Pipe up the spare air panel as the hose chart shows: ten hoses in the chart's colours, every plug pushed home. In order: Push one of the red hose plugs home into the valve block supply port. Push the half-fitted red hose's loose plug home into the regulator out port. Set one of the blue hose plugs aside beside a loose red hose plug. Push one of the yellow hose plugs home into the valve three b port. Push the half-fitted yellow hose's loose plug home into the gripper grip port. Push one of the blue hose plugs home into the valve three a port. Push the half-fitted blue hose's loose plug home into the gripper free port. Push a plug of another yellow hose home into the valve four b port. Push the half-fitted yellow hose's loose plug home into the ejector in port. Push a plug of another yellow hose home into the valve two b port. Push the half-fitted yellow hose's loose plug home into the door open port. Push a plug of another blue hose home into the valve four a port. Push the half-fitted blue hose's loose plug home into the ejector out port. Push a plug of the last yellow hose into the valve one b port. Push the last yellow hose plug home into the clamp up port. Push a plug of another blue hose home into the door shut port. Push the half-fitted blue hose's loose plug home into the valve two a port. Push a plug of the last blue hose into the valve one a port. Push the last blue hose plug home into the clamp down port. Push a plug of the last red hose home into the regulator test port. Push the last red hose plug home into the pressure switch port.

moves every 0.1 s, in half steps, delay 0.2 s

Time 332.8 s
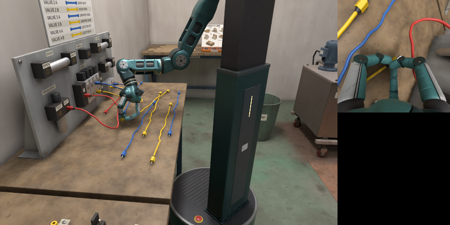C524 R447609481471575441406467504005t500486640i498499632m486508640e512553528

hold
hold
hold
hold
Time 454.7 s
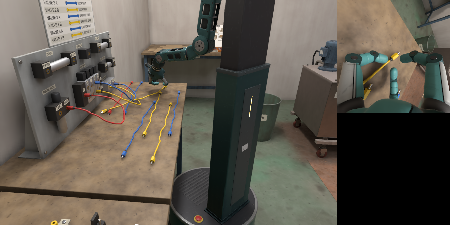C524 R489608611525575561594467502032t500476636i521512637m479512637e542539540

R509532510
R503526503
R501516503
R502508501
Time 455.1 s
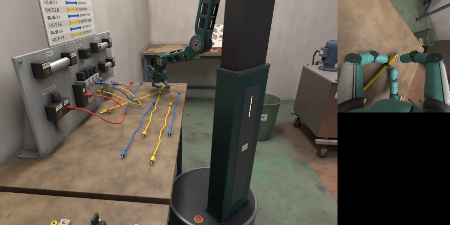C524 R493615615531575559594466494032t500476636i521512637m479512637e539538543

R502508501500500500500t500498501
hold
hold
Rt500504501i495497500m504498500
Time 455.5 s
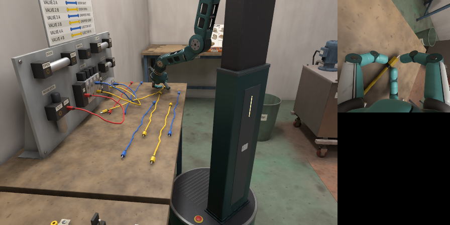C524 R493616616530575559594467494031t500477636i521512637m479512636e538538543

hold
Rt500504500
Rt500504500i495497499m504498500
R504506500m504498500
Rt500503500
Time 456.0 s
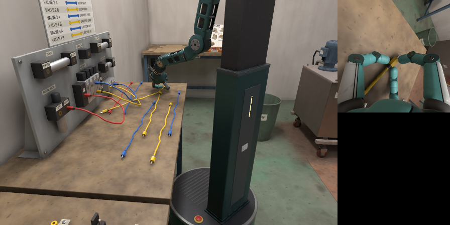C524 R493616616530575559594467494023t500481636i517510637m483510636e538538544

Rt500500499i498499499m501499499
Rt500503498i494497497m505497497
Rt500506496i491495494m509495494
Rt500508495i491495493m510494494
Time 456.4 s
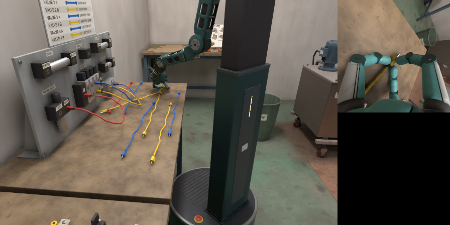C524 R493616616530575559594467494016t500483636i513508636m486508636e538538543

Rt500509495i493496495
Ri497498500m510494494
Ri501500503
Rt500507495i504502504m508495494
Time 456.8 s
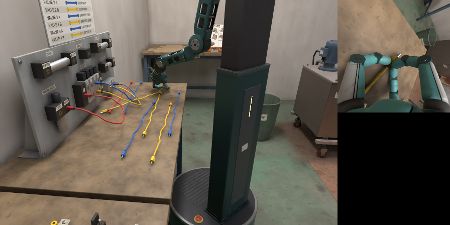C524 R493616616530575559594467494008t500484636i504502629m487508635e538538544

Rt500505496i506503505m506496495
Rt500504497i507504506m504496496
Rt500503498m503497497
Rm502497498
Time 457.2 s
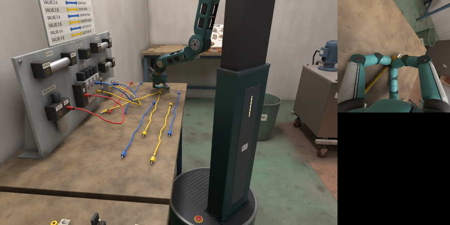C524 R493616616531575559594467494009t500484636i506503632m487508636e538538544

Rt500502498i501500501m502497498
Rt500503498i499499499m503497498
Ri498498498m503497497
Rt500504498i496497497m504496497
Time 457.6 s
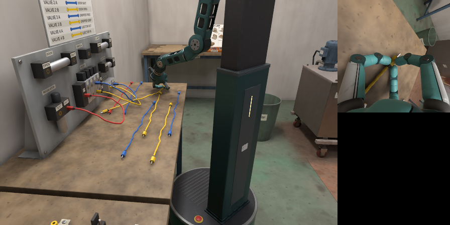C524 R493616616531575559594467494012t500484636i511506636m487508636e538538544

Rt500505497m505496496
Rt500507495i495497496m508494494
Rt500508495i495497497m509493493
Rm510493492
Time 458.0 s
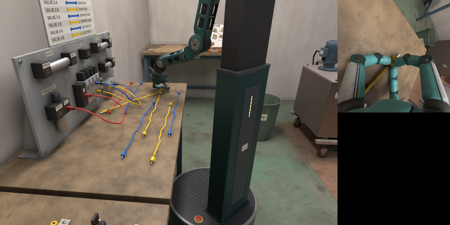C524 R493616616531575559594467494010t500484636i508505634m487508636e538538544

Rt500508494i498498499m510493492
Ri499499500m510493492
Ri500499501m510492492
Rt500509494m510492492
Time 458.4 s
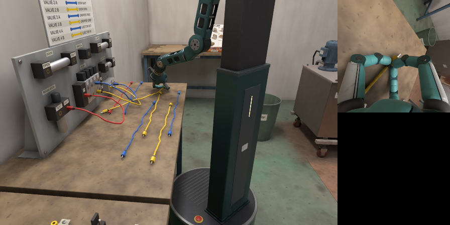C524 R493616616531575559594467494008t500484636i505503631m487508636e538538544

Rm510492492
Ri500499501m510492492
Ri500499501m510492491
Ri500500501m510491491
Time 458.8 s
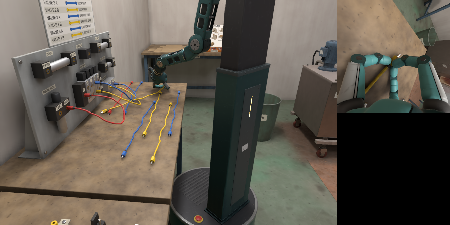C524 R493616616531575559594467494008t500484636i505503631m487508636e538538544

R503500499m510491491
R503494499i501500502m510491491
R502484501t500508494i503501503m508492492
R500472500t500506495i505502504m507492493
R500470500t500507494i504502504m507492493
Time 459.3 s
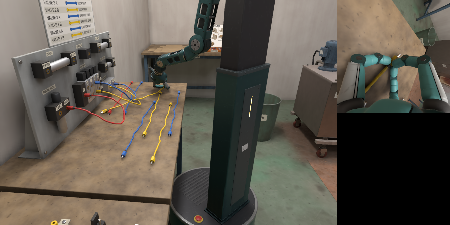C524 R493615616531575559594466494008t500484637i505503632m486508636e539538543

R500472500i503501503m507492493
R500482500t500507495i501500501m507492493
R500492500i500499500m507492493
Rm507492493
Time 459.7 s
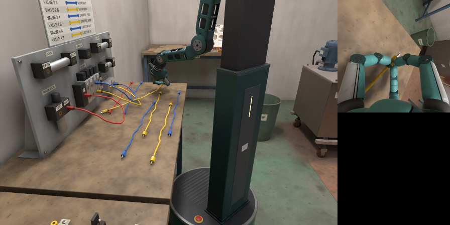C524 R493609616530575559594467494011t500484636i509505635m486508636e541539541

Rm507492493
Rm507492493
R501492503m507492493
R507480509m507492493
R519464523503502499500m507492493
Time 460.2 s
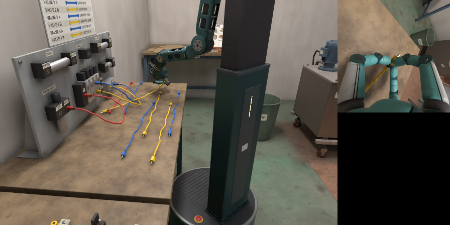C524 R493609616531575559594467494011t500484636i509505635m486508636e541539541

R532446537505502498500i499499500m507492493
R545434547506500496500m507492493
R557428552508500497500m507492493
R560424553509500495500i499499499m508492493
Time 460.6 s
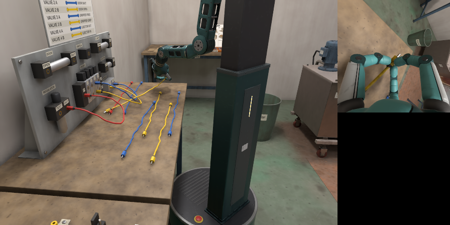C524 R497601620531573560594466492011t500484636i509505635m486508636e543539540

R561424551509498495500t500508494i497498498m509491492
R555422555509498495500t500509494i496497497m509491491
R545422560509498495500t500508494i498498498m508491492
R533420568509496495500t500509494i498498499m509490491
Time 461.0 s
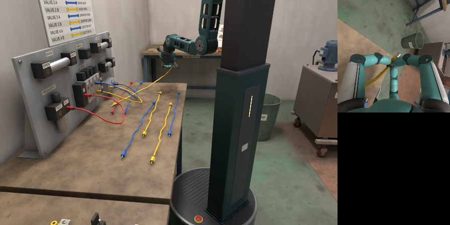C524 R510585632532569565593464492011t500484636i508505634m486508636e546539539

R522422572506494496500t500507495i502500502m507492493
R513424577505494498500m507492493
R504424580503494499500m507492493
R497424579503494499500m507492493
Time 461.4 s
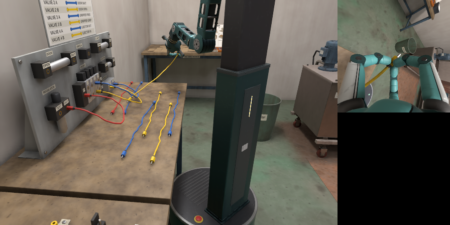C524 R517567646532564570592462493010t500484636i507504633m486508636e543538547

R494422578503494499500m507492493
R491420574500492500500i501500501m507492493
R486414570500490500500i501500501m507492493
R481410561500490500500i501500501m507492493
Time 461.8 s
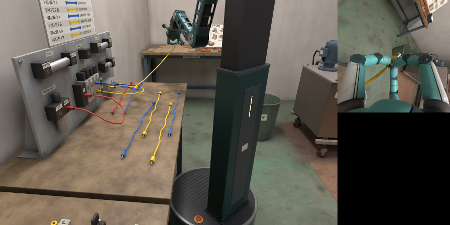C524 R517550664529563572592462496011t500484636i508504634m486508636e538533564

R476406548500488500500i501500501m507492493
R465404533503486499500i501500501m507492493
R453406513503484499500i501500501m507492493
R440416488500482500500i501500501m507492493
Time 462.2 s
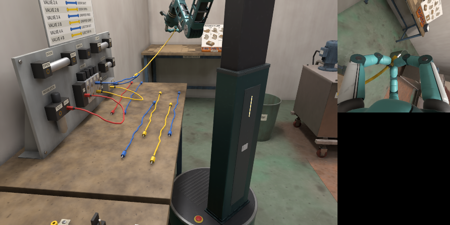C524 R513531677523563575592462504011t500484636i508505634m486508636e533523582

R428432464500482500500i501500501m507492493
R423452444501484498500i500499501m507492493
R423470429501484498500i500499501m507492493
R425484421500484500500m507492493
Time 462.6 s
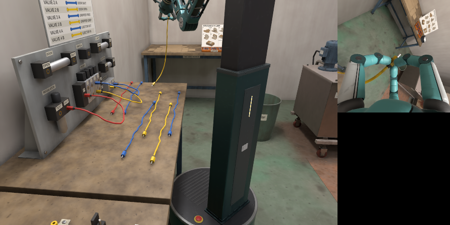C524 R500513676513562578591461515011t500484636i509505634m486508636e527516589

R428494418499484502500i499499500m508491492
R433500416499482502500t500508494i497498498m509491491
R436506415500480500500t500507495i499498499m508491492
R439512412500478500500t500508494i497498499m509491491
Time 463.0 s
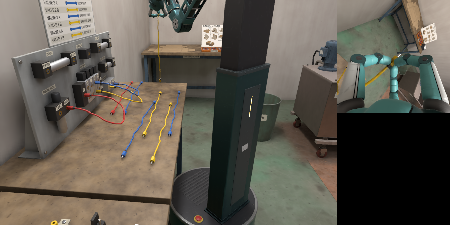C524 R483508659504561579588461526011t500484636i509505634m486508636e519518583

R442518411498476499500t500507495i499499501m508491492
R445520408498476499500i501500501m507492493
R450522406500476500500i500499501m508491492
R455528405500474500500i501500501m507492493
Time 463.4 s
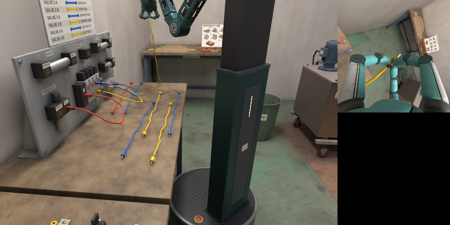C524 R469511639491561579582460541011t500484636i508505634m486508636e515522573

R457530404500474500500i501500501m507492493
R461534406498472499500i501500501m507492493
R463538407498470499500i501500501m507492493
R466542406500468500500i499499501m508491492
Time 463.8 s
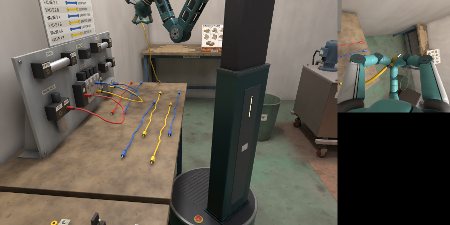C524 R459516618476561576573460555011t500484636i508505634m486508636e516528561

R469546407500466500500i500499501m508492493
R474548407501466498500i500499501m508492493
R476550406501466498500i500499501m507492493
R483552406500466500500i500499501m507492493
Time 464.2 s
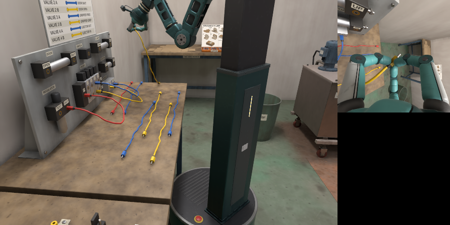C524 R451526597459561568558459571011t500485636i508505634m486508636e522534550

R488554408498464499500i500499500m508492492
R493554408498464499500i500499501m508492493
R497556408497466501500i500499501m508492493
R505554411497468501500i500499501m508492493
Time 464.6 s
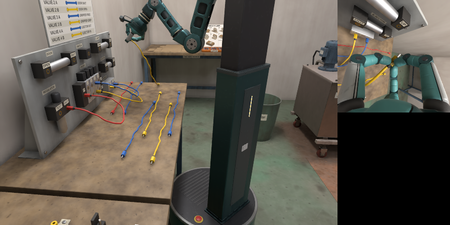C524 R447537576444561556537458583011t500485636i508505634m486508636e532537541

R511552416497470501500i499499500m509491492
R513548427497474501500t500506496i500499501m508492493
R513540443497478501500m508492493
R513528458498484499500m508492493
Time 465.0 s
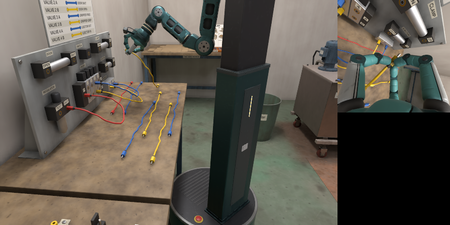C524 R447549556432561540517460590011t500484636i508505634m486508636e545539536

R509518473500490500500i500499500m508492492
R506510485500494500500i500499500m508492492
Ri500499500m508492492
Ri500499501m508492493
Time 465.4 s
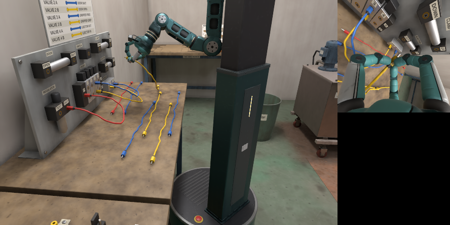C524 R449555546427561531506460591011t500484636i508505634m486508636e552539534

Ri500499501m508492493
Ri500499501m508492493
R500502500i500499500m508492492
R500510500i500499500m508492492e500510500
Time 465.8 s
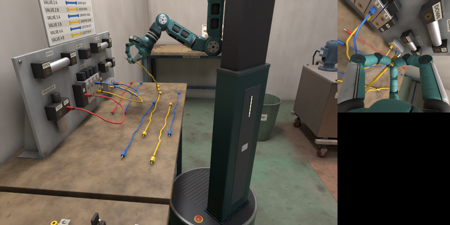C524 R450556545427561530504460592011t500484636i508505634m486508636e553539534

R500524500i500499500m508492492e500524500
R500534500i500499501m508492493e498536499
R500532500i500499501m508492493e498536499
R500522500i500499501m508492493e498526499
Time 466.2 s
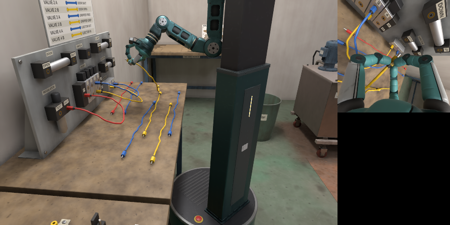C524 R450559545427561530504460592011t500484636i508505634m486508636e553542534

Ri500499500m508492492
R500500500i500499500m508492492
Ri500499500m508492492
Ri500499501m508492493
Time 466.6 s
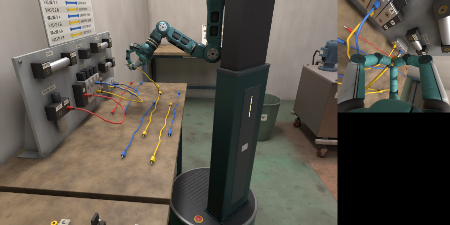C524 R450564545427561530504460592011t500484636i508505634m486508636e553547534

Ri500499501m508492493
Ri500499501m508492493
R496504498497498501500i500499500m508492492
R491512496496496500500i500499500m508492492
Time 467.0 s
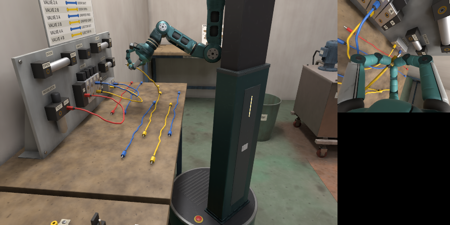C524 R450564545427561530504460592011t500484636i508505634m486508636e553547534

R483520495491494501500i500499500m508492493
R473528493486490503500i500499500m508492492
R466536492482488506500i500499500m508492492
R466538494481488505500m508492493
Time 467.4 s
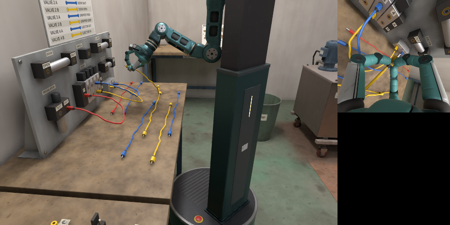C524 R448566544426562526502464593011t500484636i508505634m486508636e552547534

R466534494479488504500i500499500m508492492
R470530494481490505500m508492493
R473528491481490505500m508492493
R474528489481490505500m508492493
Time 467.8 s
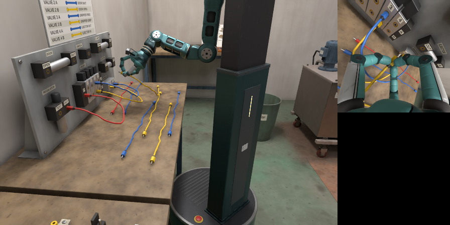C524 R440574542422562510495477597011t500484636i508505634m486508636e546547536

R473528487481490505500i500499501m508492493
R472528484483492504500i500499501m508492493
R471528481481494503500m508492493
R471530477481494503500i500499500m508492492
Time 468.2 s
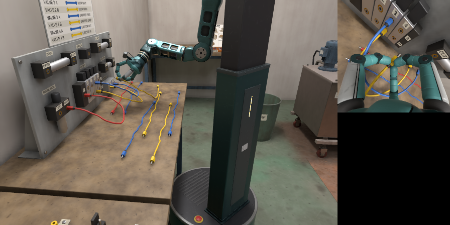C524 R434580539420559495488491599011t500484636i508505634m486508636e541547538

R468532478483496504500i500499500m508492492
R466532484486498503500i500499500m508492493
R464528492488500502500t500507496i495497496m509495494
R468520498i495497497m509495495
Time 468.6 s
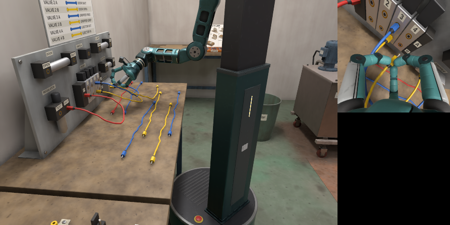C524 R427587534419556484484504599011t500484636i508505634m486508636e533545540

R474514500498500499500
R480510500t500508496m509495494
R487506499t500509495i497498499m510494493
R494502500
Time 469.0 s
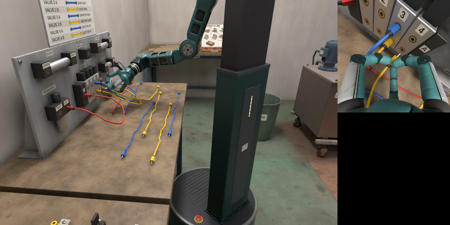C524 R420591533418554481484510598008t500484637i505503632m487508637e525543542

hold
Rt500507496i500500501m509495494
Rt500506496i502501502m508496495
R499500502t500505497i503502503m506497496
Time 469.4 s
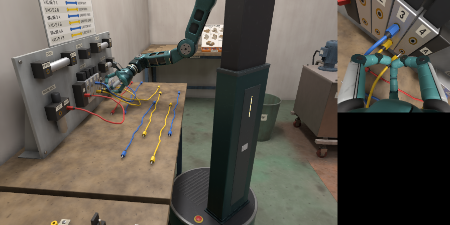C524 R419592533418555481484510598006t500485637i503502631m486508637e523543543

R499496502499496497500t500504498i504502504m505497497
R497494503498496495500
R490496502499498497500i503502503m504498498
R489498500t500503498
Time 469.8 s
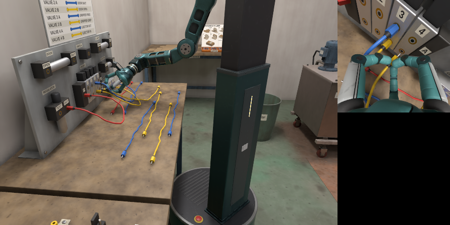C524 R419592533419555480482510598008t500485638i505503633m486508638e523543543

R492500499
R494500500m503498498
hold
hold
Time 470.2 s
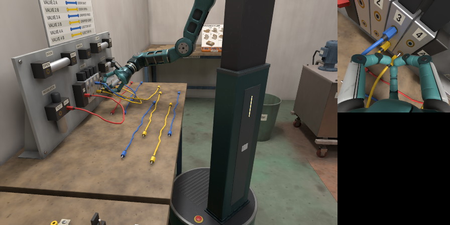C524 R418591534420556478481511598010t500485638i508504635m486508638e521542544

hold
Rm504498497
hold
Rt500504498
hold
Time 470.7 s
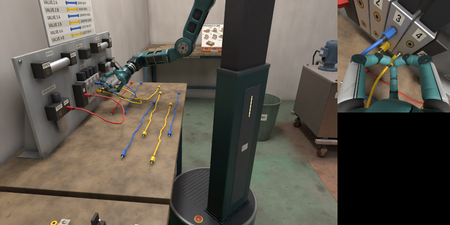C524 R417591534420556478481511598010t500485638i508505635m486508638e520542544

Ri499500500
hold
R496504500
hold
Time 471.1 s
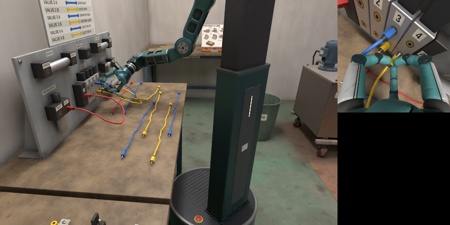C524 R417591534420556478481511598010t500485638i508505635m486508638e520542544

R496502500t500503498
Ri501500500m504498498
hold
hold
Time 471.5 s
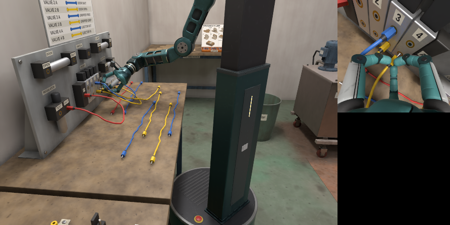C524 R417592534420556478481511598010t500485638i508505635m486508638e520541544

hold
Rm504498497
R498502499t500504498i499500500
R498504499
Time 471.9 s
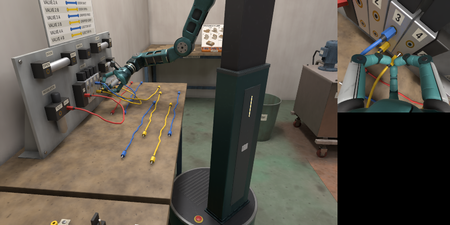C524 R417592534420556478481511598011t500485638i508505635m486508638e519541544

R498504499
hold
hold
Rt500503498
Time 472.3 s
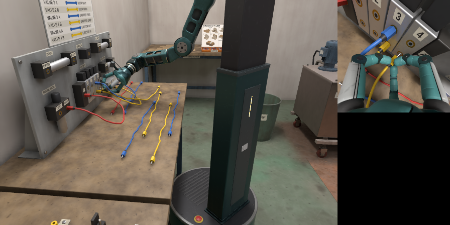C524 R417592534420556478481511598010t500485638i508505635m486508638e519541544

Ri501500500m503498498
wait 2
R497502501
R496504500
Ri499500500m504498497
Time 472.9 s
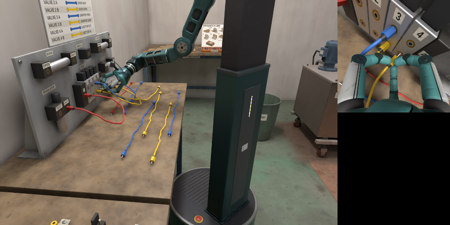C524 R417592534420556478481511598011t500485638i509505635m486508638e519541544

Rt500504498
hold
Rm505497497
hold
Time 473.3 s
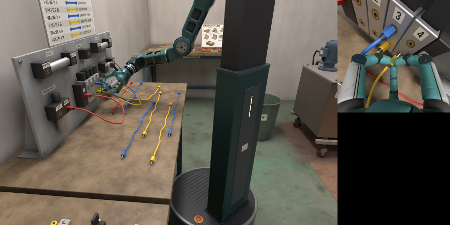C524 R416593534420556478481511598011t500485638i509505635m486508638e519541544

hold
Rt500503498m504498498
R496500500
R496498500
R497496503501502503500
R497494503500504504500i500500501m503498498
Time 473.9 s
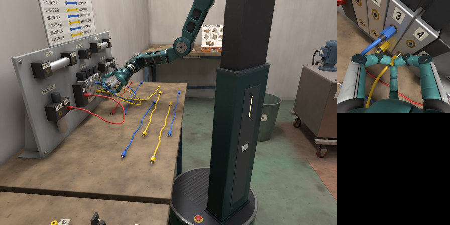C524 R416593534420556478481511598011t500485638i508505635m486508638e518541545

R496492505500504504500
R496490505502504505500
R496490505
R495494502501502503500
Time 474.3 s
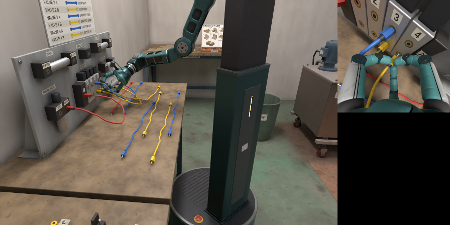C524 R416591534418554480482510598011t500485638i508505636m486508638e520541544

hold
hold
hold
hold
hold
